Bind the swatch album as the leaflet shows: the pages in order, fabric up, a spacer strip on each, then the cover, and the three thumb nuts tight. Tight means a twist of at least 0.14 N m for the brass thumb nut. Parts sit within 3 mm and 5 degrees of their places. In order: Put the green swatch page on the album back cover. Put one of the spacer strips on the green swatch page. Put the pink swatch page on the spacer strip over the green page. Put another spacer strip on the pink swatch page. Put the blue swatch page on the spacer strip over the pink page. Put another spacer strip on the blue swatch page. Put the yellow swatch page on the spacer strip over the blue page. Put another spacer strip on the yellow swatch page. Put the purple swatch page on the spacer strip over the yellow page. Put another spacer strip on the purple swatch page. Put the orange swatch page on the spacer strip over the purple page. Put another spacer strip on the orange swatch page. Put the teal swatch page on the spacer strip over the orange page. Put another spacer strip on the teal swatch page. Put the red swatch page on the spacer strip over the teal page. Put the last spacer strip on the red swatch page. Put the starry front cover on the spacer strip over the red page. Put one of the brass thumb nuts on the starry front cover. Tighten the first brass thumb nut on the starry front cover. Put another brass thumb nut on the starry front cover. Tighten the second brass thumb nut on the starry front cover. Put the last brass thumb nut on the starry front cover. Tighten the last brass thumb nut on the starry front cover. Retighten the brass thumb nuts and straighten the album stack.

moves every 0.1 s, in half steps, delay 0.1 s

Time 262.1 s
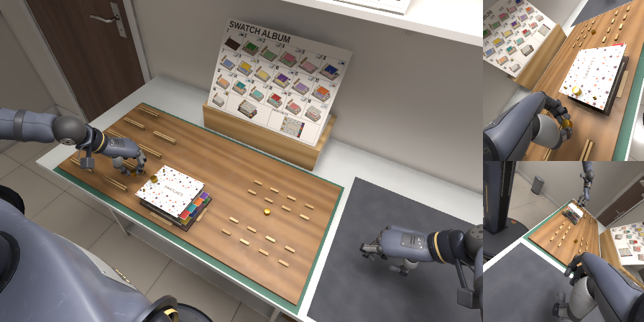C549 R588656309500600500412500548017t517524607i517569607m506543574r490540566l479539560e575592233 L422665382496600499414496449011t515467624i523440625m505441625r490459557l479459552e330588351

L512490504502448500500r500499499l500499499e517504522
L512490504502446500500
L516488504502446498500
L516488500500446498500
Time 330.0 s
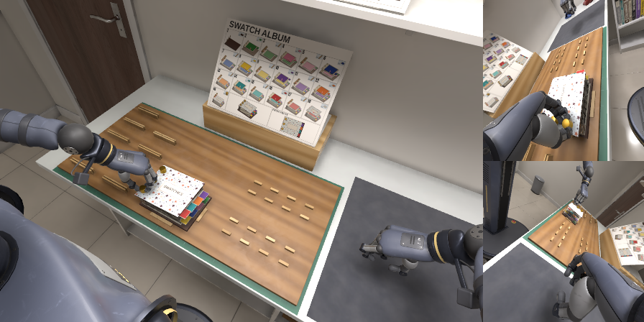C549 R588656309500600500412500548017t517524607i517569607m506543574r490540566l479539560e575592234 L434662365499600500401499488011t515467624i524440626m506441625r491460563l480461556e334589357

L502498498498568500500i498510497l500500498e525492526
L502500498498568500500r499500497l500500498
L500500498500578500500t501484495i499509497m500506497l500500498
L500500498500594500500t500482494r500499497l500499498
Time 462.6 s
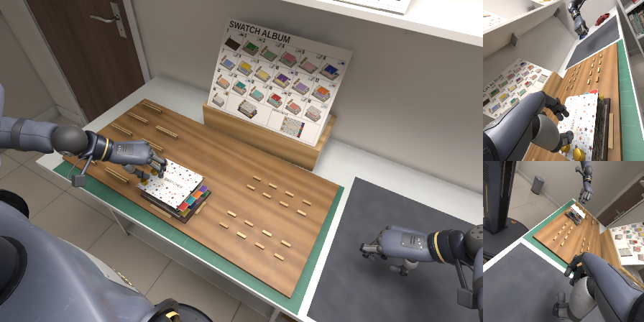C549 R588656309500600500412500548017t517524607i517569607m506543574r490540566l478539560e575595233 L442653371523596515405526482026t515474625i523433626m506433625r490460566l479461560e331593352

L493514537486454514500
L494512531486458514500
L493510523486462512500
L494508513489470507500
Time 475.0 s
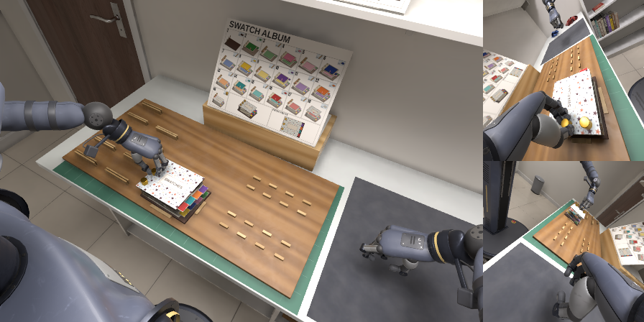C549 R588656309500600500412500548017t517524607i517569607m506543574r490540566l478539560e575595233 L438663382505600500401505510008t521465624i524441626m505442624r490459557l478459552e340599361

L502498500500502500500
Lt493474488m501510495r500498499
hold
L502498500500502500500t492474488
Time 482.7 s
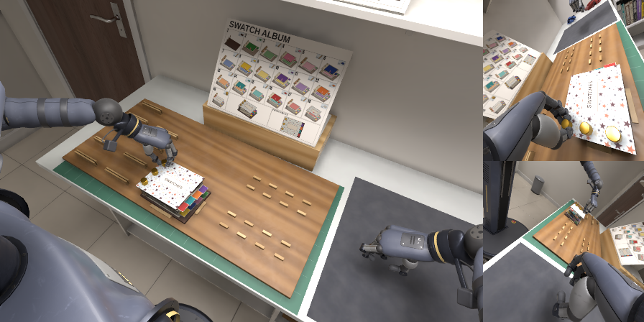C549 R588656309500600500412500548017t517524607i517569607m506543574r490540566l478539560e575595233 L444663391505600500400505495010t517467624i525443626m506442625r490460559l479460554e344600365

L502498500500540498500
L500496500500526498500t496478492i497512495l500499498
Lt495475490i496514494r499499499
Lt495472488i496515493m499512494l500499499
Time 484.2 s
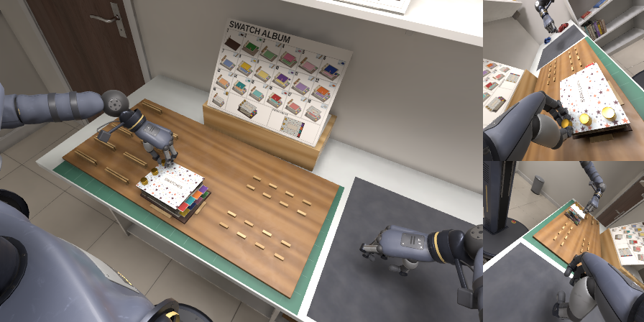C549 R588656309500600500412500548017t517524607i517569607m506543574r490540566l478539560e575595233 L445663391505600499404505529008t518466624i524442626m504445625r490457556l478458551e350603368

L500496500500514500500t492473488
L500500500500496500500
hold
hold
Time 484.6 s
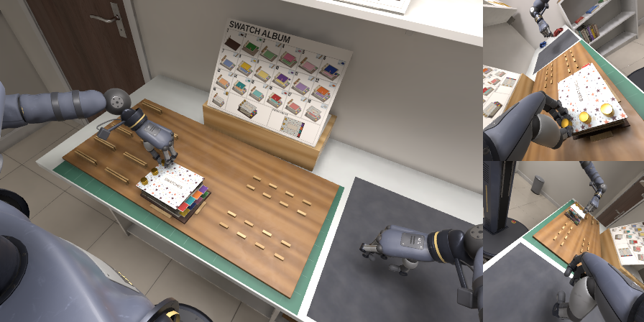C549 R588656309500600500412500548017t517524607i517569607m506543574r490540566l478539560e575595233 L444663391505600499405505530008t518466624i524441626m504445625r490457556l478458551e350603369

L500498500t491473488
hold
L500498500500498500500t493481492i497513495m501508495
L502498500500484500500t498494498i499504499m501502499
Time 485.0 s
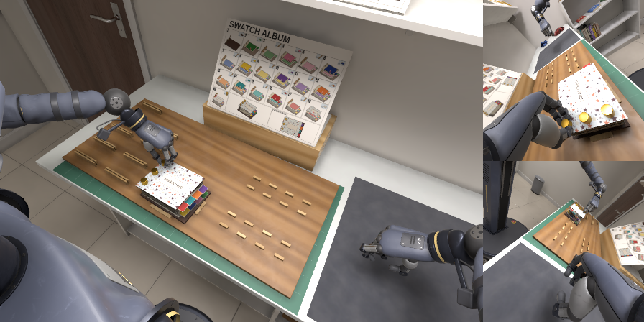C549 R588656309500600500412500548017t517524607i517569607m506543574r490540566l478539560e575595233 L444663391505600499405505530008t518466624i524441626m504445625r490457556l478458551e350603369

L502498500498474500500t500501500i500499500m500499500
L502498500498482500500t500502500i500498500m499498500
Lt500502500i500496500m499497500
L500494500t499502500i500495500m499495500
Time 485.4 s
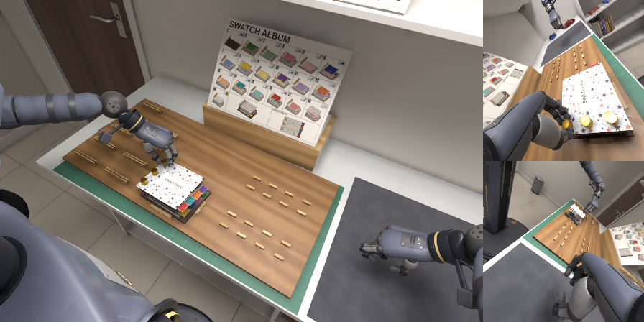C549 R588656309500600500412500548017t517524607i517569607m506543574r490540566l478539560e575595233 L445663391506600499402506517014t519470624i524440626m504442625r490457556l478458551e348602367

L500490500t498505500i500493500m501492500r500500503l500500503
L500486498t497505500i500496500m502493500r500502506l501502505
L498484498t497502500r500504505l501503505
L498482498t498499500r500502505l501502504
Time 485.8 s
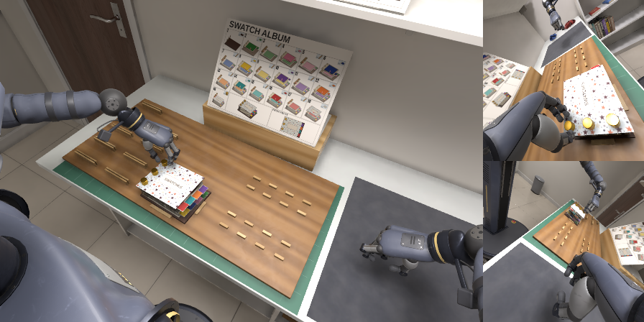C549 R588656309500600500412500548017t517524607i517569607m506543574r490540566l478539560e575595233 L445661391506600499402506517026t516475624i524433626m505434625r490458560l478459555e348602367

L500484500r500501505l500500503
Lm501500500r500499503l500500502
L500498500r500500502l500500502
hold
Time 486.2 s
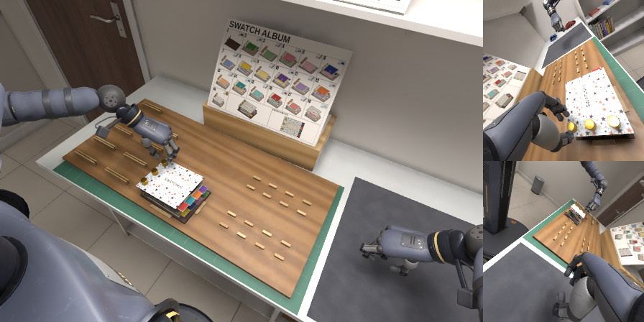C549 R588656309500600500412500548017t517524607i517569607m506543574r490540566l478539560e575595233 L445658391505600499402506517025t515473624i524433626m506433625r490460565l479461559e347601367

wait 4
L500502500
hold
hold
hold
L499496496500496500500
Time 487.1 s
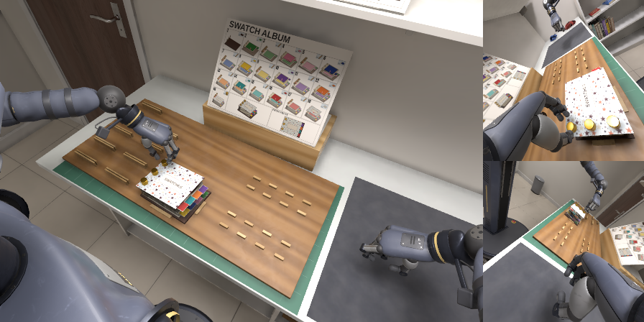C549 R588656309500600500412500548017t517524607i517569607m506543574r490540566l478539560e575595233 L445658391505600499402506517025t515473624i524433626m507433625r490460566l479461559e347601367

L495494491500492500500
L486494482502484502500
L481494473502474502500
L480496467500468500500
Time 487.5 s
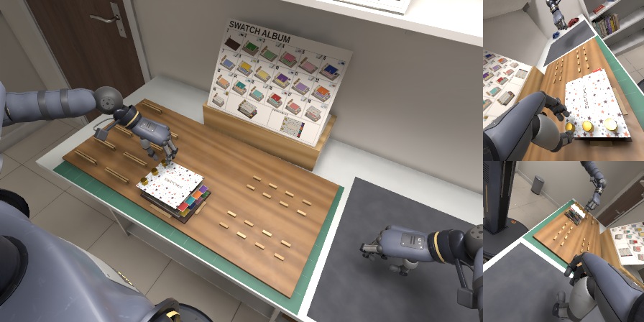C549 R588656309500600500412500548017t517524607i517569607m506543574r490540566l478539560e575595233 L443658389505600499401505511025t515473624i524433626m507433625r490460566l479461559e345600366

L480500465500468500500
L484504472500476500500
L488510482500484500500
L493518491500492500500
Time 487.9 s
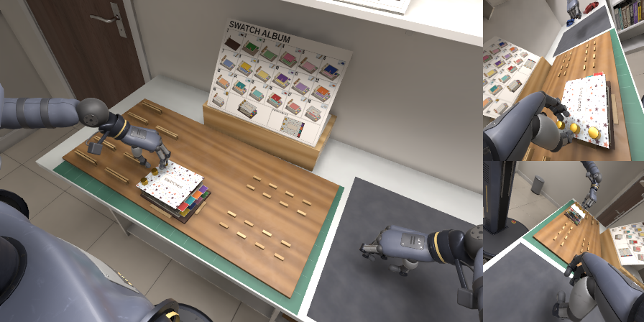C549 R588656309500600500412500548017t517524607i517569607m506543574r490540566l478539560e575595233 L440657382505600501401505489025t515473624i524433626m507433625r490460566l479461559e338597360

L496520497
L498516500
L500512500
L500508500
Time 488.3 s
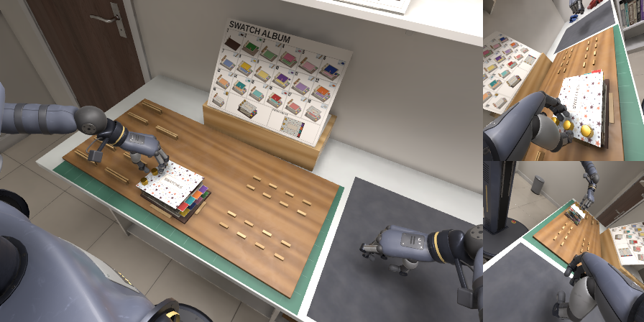C549 R588656309500600500412500548017t517524607i517569607m506543574r490540566l478539560e575595233 L439661381505600501401505485025t515473624i524433626m507433625r490460566l479461559e337597359

L500504500
L500502500
L500502500
hold
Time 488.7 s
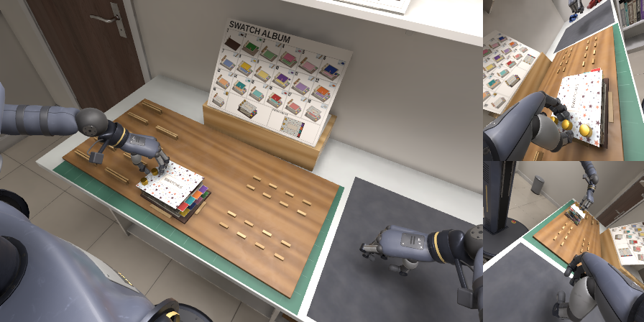C549 R588656309500600500412500548017t517524607i517569607m506543574r490540566l478539560e575595233 L439662381504600501401505485025t515473624i524433626m507433625r490460566l479461559e337598359

hold
hold
L500500500500498498500t500495500i500507500m500505500
L500502502
Lt500495500i499508499m500505500
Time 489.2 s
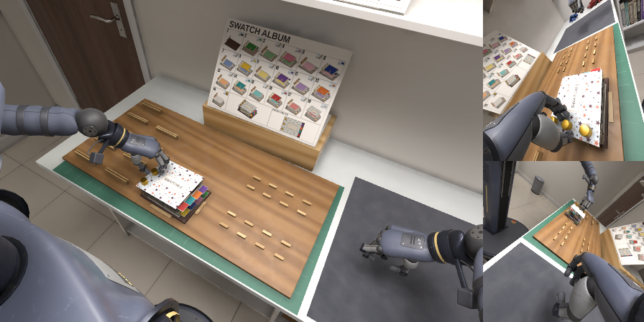C549 R588656309500600500412500548017t517524607i517569607m506543574r490540566l478539560e575595233 L439663381505600501401505485023t515472625i524434626m507434625r490460566l479461559e337598359

Lt500495500i499508499m500505500
Lt500500499i500502500m500505500
Lt500493498i499504499m500503499
Lt502481493i498509496m499507496r500500498l500500498
Lt503472489i497514494m499511493r500500497l501500497
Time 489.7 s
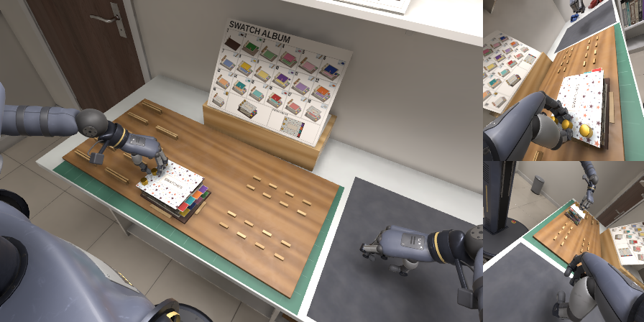C549 R588656309500600500412500548017t517524607i517569607m506543574r490540566l478539560e575595233 L439663381505600501401505485014t515470624i524441626m507440626r490460566l479461559e337598359

Lt502478492i498511495m499509495
Li498511496r500500497l501499498
L500500502500502500500t502478492r500500497l501500498
L500500502500514500500m500510496l500500498
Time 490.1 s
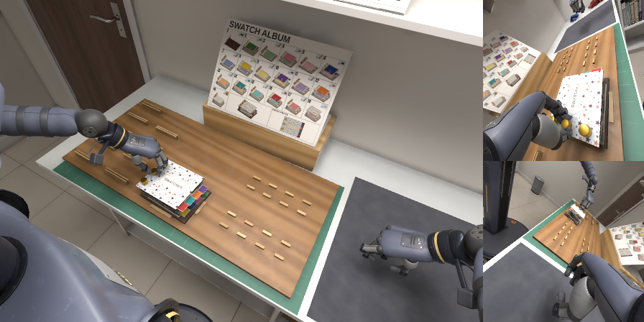C549 R588656309500600500412500548017t517524607i517569607m506543574r490540566l478539560e575595233 L439663381505600501401505485011t516467624i524442625m506440625r490460562l479460556e337598359

L500500502500526500500t502476491i497512495m500511495r500500497l500500498
L500500502500532500500t502474489i497514494m500512494l500500498
L502500502500532500500t502472488i497515494m499513494r500499497l500499498
L502500502498532500500i497516494l500499498
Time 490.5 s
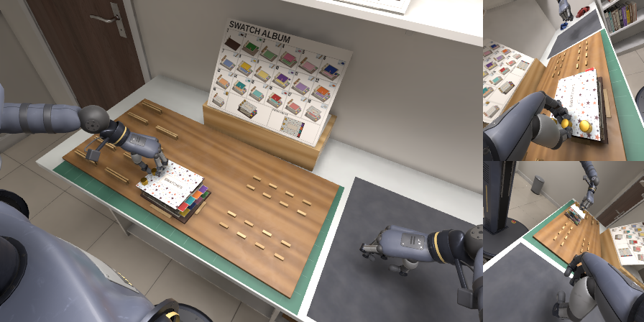C549 R588656309500600500412500548017t517524607i517569607m506543574r490540566l478539560e575595233 L438663382505600500400505501010t516466624i524441625m506440625r490460559l479460554e338598360

L502500502498532500500t500475490i497514494m500510495e518500517
L504498503500532500500t499473488i496516493m501511494r499499499l500499499
L504498501500530500500m501511495l500499499
L502498500500520498500m500510495r500499499
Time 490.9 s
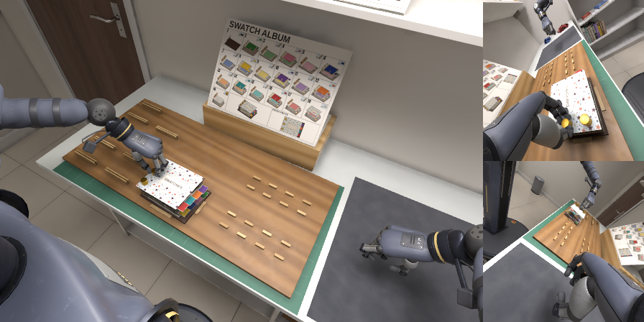C549 R588656309500600500412500548017t517524607i517569607m506543574r490540566l478539560e575595233 L438663382505600498403505524009t520466624i525442625m506442624r490459557l479459552e342599363

Lt495472488r500499499
L500498498500502500500
hold
L502498498500504500500t493472488m500509496r500499500
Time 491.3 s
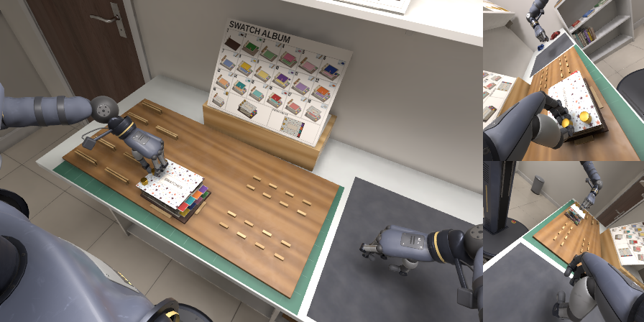C549 R588656309500600500412500548017t517524607i517569607m506543574r490540566l478539560e575595233 L439663382506600498406506532009t521466624i525441625m506443624r490458556l478458551e343600364

L502498498500516500500
L502496498500526500500
L500496498500522500500t492472487m500508496
hold
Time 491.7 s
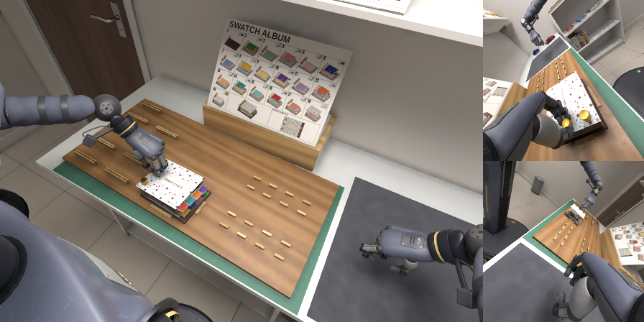C549 R588656309500600500412500548017t517524607i517569607m506543574r490540566l478539560e575595233 L439663382506600498409506542009t520466624i525441625m506444624r490457556l478458551e345601366

hold
L500498498500516502500
L500498498500530502500t491472487m500507497
L500496498500522500500
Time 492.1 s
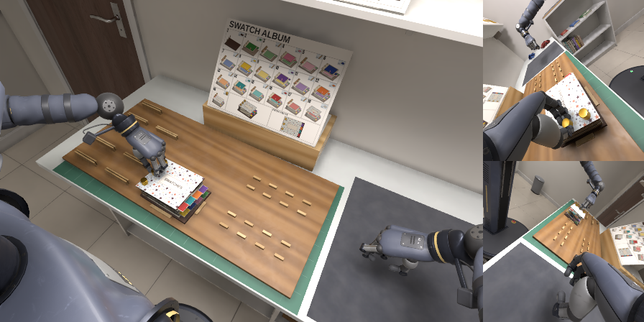C549 R588656309500600500412500548017t517524607i517569607m506543574r490540566l478539560e575595233 L439663382505600498413506549009t520466624i524441626m506444623r490457556l478458551e347601367

hold
Lt489473487
hold
hold
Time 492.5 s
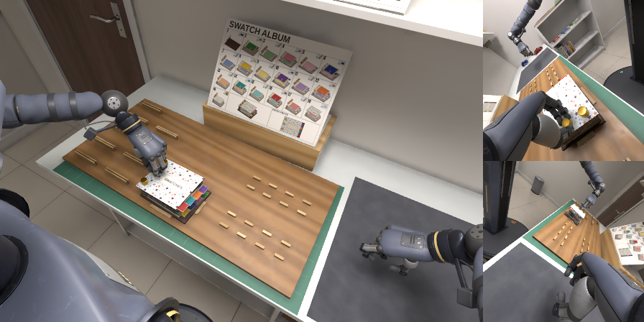C549 R588656309500600500412500548017t517524607i517569607m506543574r490540566l478539560e575595233 L439663382505600497418506557008t520466624i524440626m505444624r490457556l478458551e348602368

L500498498500488502500t495480492i497514495m500505498
L500498498500474502500t496493498i499505499m500502500
L500498498498480500500t500501500i500499500m500499500
L500496500t500502500i500498500m500498500
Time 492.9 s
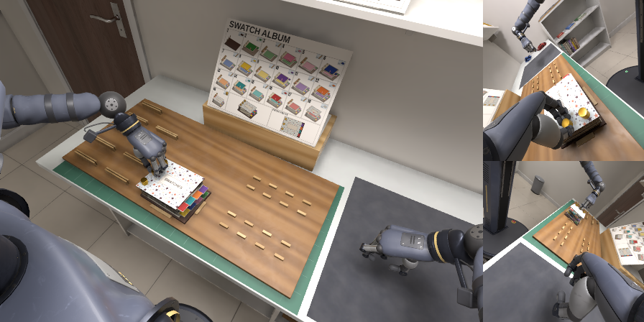C549 R588656309500600500412500548017t517524607i517569607m506543574r490540566l478539560e575595233 L439663382504600498412505548010t520466624i524440626m505443624r490457556l478458551e347602367

L500494500500500500500t500502499i500496499m500497499
L500492500t500502500i500495500m500496500
L498486500t497504500i500494500m501493501r500501502l500502504
L498482500t496504500i499496500r500502506l500501503
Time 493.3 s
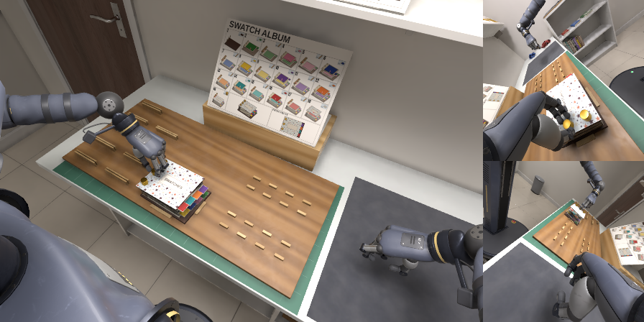C549 R588656309500600500412500548017t517524607i517569607m506543574r490540566l478539560e575595233 L439662382505600497411506546017t520470624i524436625m505440624r490457556l478458551e346601366

L500480500t496502500i499499500m501496501r500501504l501502506
L502482500m500498500l500500503
Lt498500500r500500502l500500503
L500496500m500499500l500500502
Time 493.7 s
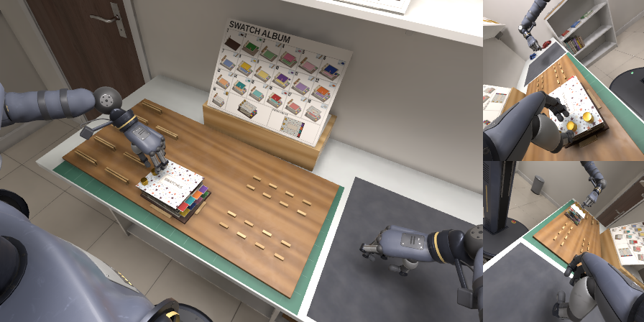C549 R588656309500600500412500548017t517524607i517569607m506543574r490540566l478539560e575595233 L439658382505600497411506546025t516473624i524433626m506434625r490459561l478460556e345600366

Lr500500502
Lr500500502
L498498500t500505501i500495500m500495501r500500502l501500501
L498486500t500507500i500492499m500492500r500500502
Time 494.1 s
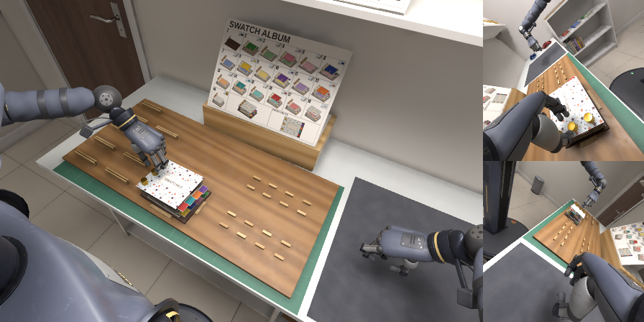C549 R588656309500600500412500548017t517524607i517569607m506543574r490540566l478539560e575595233 L439658382505600497411506546025t515473624i524433626m506433625r490459564l478460558e345600366

L498472502i500493500
L491456505t500504500r500501501l500501501
L481444510r500501501
L463448519
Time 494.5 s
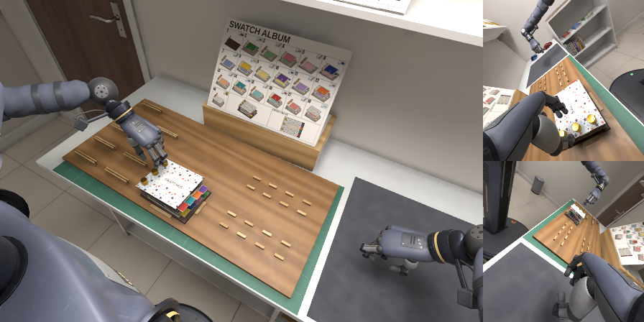C549 R588656309500600500412500548017t517524607i517569607m506543574r490540566l478539560e575595233 L437649383505600497411506546040t515481624i524425626m506426625r490460566l479461560e343597365

L448458529
L432464539
L426466543
L432472539
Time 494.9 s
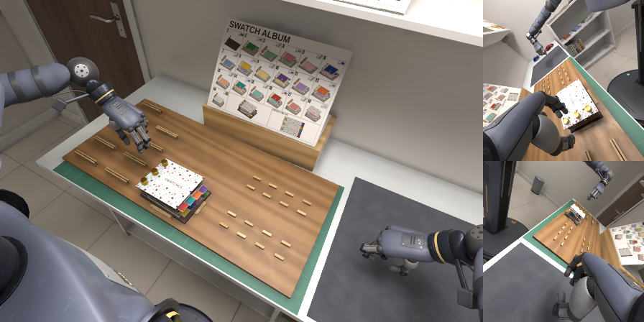C549 R588656309500600500412500548017t517524607i517569607m506543574r490540566l478539560e575595233 L425641390505600498411506546041t515481625i524425626m506425625r490460566l479461560e339594361

L443476533
L461484523
L476490515
hold
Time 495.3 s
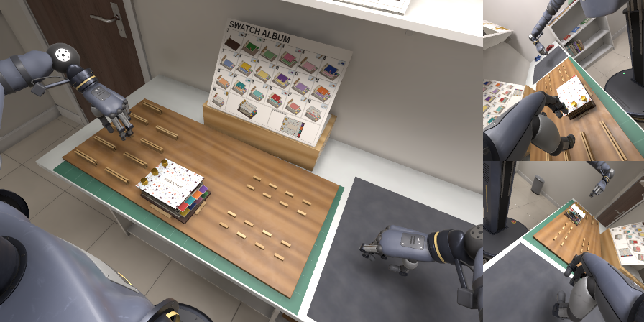C549 R588656309500600500412500548017t517524607i517569607m506543574r490540566l478539560e575595233 L414637396505600497411506546041t515481625i524425626m506425625r490460566l479461560e335592358

L498498502
hold
hold
hold
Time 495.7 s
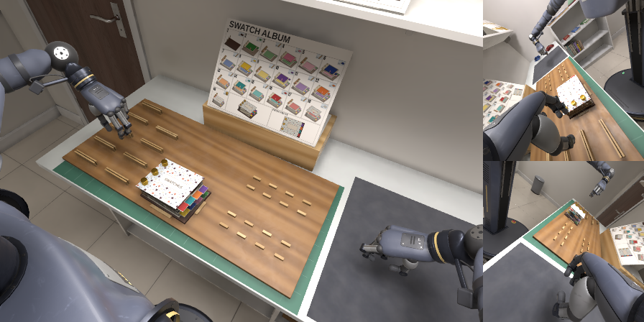C549 R588656309500600500412500548017t517524607i517569607m506543574r490540566l478539560e575595233 L413636396505600497411506546041t515481625i524425626m506425625r490460566l479461560e335591358

hold
hold
hold
hold
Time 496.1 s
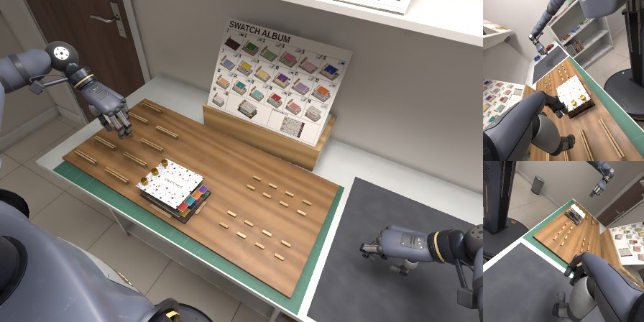C549 R588656309500600500412500548017t517524607i517569607m506543574r490540566l478539560e575595233 L413636396505600497411506546041t515481625i524425626m506425625r490460566l479461560e335592358

done
